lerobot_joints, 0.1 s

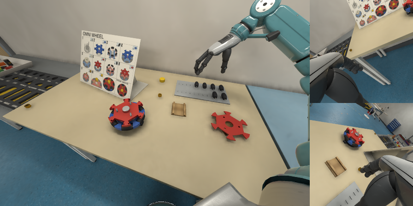R joints 110 72 -70 79 120 -96 -55, 500 -419 167, 0 0 -100, 34 94 0, 96, tips 15 -10 124, 24 104 125, 6 104 126. L joints -5 65 79 131 99 -112 13, 314 440 173, 0 0 -100, -99 17 0, 96, tips 15 13 123, 24 -101 126, 6 -106 125. Torso joints 178. Base. Head -23 44. Camera 203 -31 383, 66 -27 -70, -38 -92 0
{"right_j1.pos": 110.3, "right_j2.pos": 72.5, "right_j3.pos": -70.1, "right_j4.pos": 79.0, "right_j5.pos": 119.6, "right_j6.pos": -96.2, "right_j7.pos": -55.0, "right_grip.pos": 100, "right_thumb_x.pos": 15.4, "right_thumb_y.pos": -10.3, "right_thumb_z.pos": 123.6, "right_index_x.pos": 24.1, "right_index_y.pos": 104.4, "right_index_z.pos": 124.8, "right_middle_x.pos": 6.3, "right_middle_y.pos": 104.4, "right_middle_z.pos": 125.5, "left_j1.pos": -5.2, "left_j2.pos": 65.2, "left_j3.pos": 79.1, "left_j4.pos": 131.4, "left_j5.pos": 99.0, "left_j6.pos": -112.0, "left_j7.pos": 13.1, "left_grip.pos": 100, "left_thumb_x.pos": 15.3, "left_thumb_y.pos": 12.7, "left_thumb_z.pos": 122.8, "left_index_x.pos": 23.5, "left_index_y.pos": -101.4, "left_index_z.pos": 125.7, "left_middle_x.pos": 6.1, "left_middle_y.pos": -106.3, "left_middle_z.pos": 125.2, "t1.pos": 177.7, "forward.pos": 0.0, "left.pos": 0.0, "turn_left.pos": 0.0, "pan.pos": -22.5, "tilt.pos": 44.3}

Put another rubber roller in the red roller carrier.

{"right_j1.pos": 110.2, "right_j2.pos": 72.7, "right_j3.pos": -70.1, "right_j4.pos": 78.9, "right_j5.pos": 119.7, "right_j6.pos": -96.2, "right_j7.pos": -55.3, "right_grip.pos": 99, "right_thumb_x.pos": 15.2, "right_thumb_y.pos": -10.4, "right_thumb_z.pos": 123.9, "right_index_x.pos": 24.2, "right_index_y.pos": 104.3, "right_index_z.pos": 124.8, "right_middle_x.pos": 6.3, "right_middle_y.pos": 104.2, "right_middle_z.pos": 125.5, "left_j1.pos": -5.2, "left_j2.pos": 65.5, "left_j3.pos": 79.1, "left_j4.pos": 131.5, "left_j5.pos": 99.2, "left_j6.pos": -112.0, "left_j7.pos": 13.4, "left_grip.pos": 100, "left_thumb_x.pos": 15.3, "left_thumb_y.pos": 12.8, "left_thumb_z.pos": 123.1, "left_index_x.pos": 23.8, "left_index_y.pos": -105.5, "left_index_z.pos": 124.1, "left_middle_x.pos": 6.0, "left_middle_y.pos": -105.9, "left_middle_z.pos": 125.1, "t1.pos": 177.8, "forward.pos": 9.9, "left.pos": 6.5, "turn_left.pos": 3.5, "pan.pos": -22.4, "tilt.pos": 44.3}
